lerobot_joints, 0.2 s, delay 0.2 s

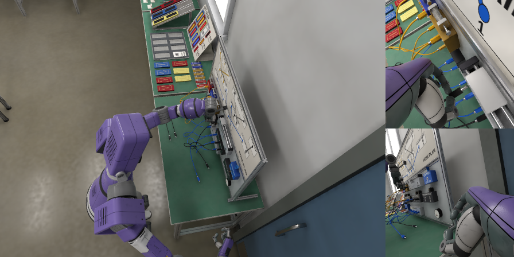R joints 59 46 -80 37 1 76 102, 475 -264 120, -10 86 -50, 80 37 47, 12, tips 18 28 106, 18 66 108, 6 43 74, -10 40 66. L joints 68 38 -30 74 42 -111 103, 553 328 250, 12 -49 -86, -1 -87 49, 1, tips 19 -35 106, 20 -56 108, 6 -45 62, -10 -43 56. Torso joints 525. Base. Camera 167 -446 1576, 17 50 -85, 98 -19 8
{"right_j1.pos": 58.7, "right_j2.pos": 46.3, "right_j3.pos": -79.6, "right_j4.pos": 37.0, "right_j5.pos": 1.0, "right_j6.pos": 76.4, "right_j7.pos": 102.4, "right_grip.pos": 12, "right_thumb_x.pos": 17.6, "right_thumb_y.pos": 28.0, "right_thumb_z.pos": 106.1, "right_index_x.pos": 17.7, "right_index_y.pos": 66.2, "right_index_z.pos": 107.8, "right_middle_x.pos": 6.5, "right_middle_y.pos": 43.3, "right_middle_z.pos": 73.8, "right_ring_x.pos": -10.0, "right_ring_y.pos": 39.9, "right_ring_z.pos": 66.1, "left_j1.pos": 68.5, "left_j2.pos": 37.8, "left_j3.pos": -30.4, "left_j4.pos": 73.7, "left_j5.pos": 42.2, "left_j6.pos": -110.7, "left_j7.pos": 103.1, "left_grip.pos": 1, "left_thumb_x.pos": 19.2, "left_thumb_y.pos": -35.2, "left_thumb_z.pos": 106.3, "left_index_x.pos": 20.0, "left_index_y.pos": -56.1, "left_index_z.pos": 107.6, "left_middle_x.pos": 6.4, "left_middle_y.pos": -45.3, "left_middle_z.pos": 62.4, "left_ring_x.pos": -9.9, "left_ring_y.pos": -43.0, "left_ring_z.pos": 55.6, "t1.pos": 525.3, "forward.pos": 0.0, "left.pos": 0.0, "turn_left.pos": 0.0}

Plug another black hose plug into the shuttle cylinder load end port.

{"right_j1.pos": 58.7, "right_j2.pos": 46.3, "right_j3.pos": -79.6, "right_j4.pos": 37.0, "right_j5.pos": 0.9, "right_j6.pos": 76.4, "right_j7.pos": 102.4, "right_grip.pos": 12, "right_thumb_x.pos": 17.6, "right_thumb_y.pos": 27.9, "right_thumb_z.pos": 106.1, "right_index_x.pos": 17.7, "right_index_y.pos": 66.2, "right_index_z.pos": 107.8, "right_middle_x.pos": 6.5, "right_middle_y.pos": 43.2, "right_middle_z.pos": 73.2, "right_ring_x.pos": -10.0, "right_ring_y.pos": 39.8, "right_ring_z.pos": 65.5, "left_j1.pos": 68.6, "left_j2.pos": 37.6, "left_j3.pos": -30.6, "left_j4.pos": 73.2, "left_j5.pos": 42.0, "left_j6.pos": -110.4, "left_j7.pos": 103.0, "left_grip.pos": 0, "left_thumb_x.pos": 19.5, "left_thumb_y.pos": -44.2, "left_thumb_z.pos": 101.4, "left_index_x.pos": 20.2, "left_index_y.pos": -48.5, "left_index_z.pos": 103.1, "left_middle_x.pos": 6.4, "left_middle_y.pos": -45.3, "left_middle_z.pos": 61.9, "left_ring_x.pos": -9.9, "left_ring_y.pos": -43.0, "left_ring_z.pos": 55.6, "t1.pos": 525.3, "forward.pos": 0.0, "left.pos": 0.0, "turn_left.pos": 0.0}
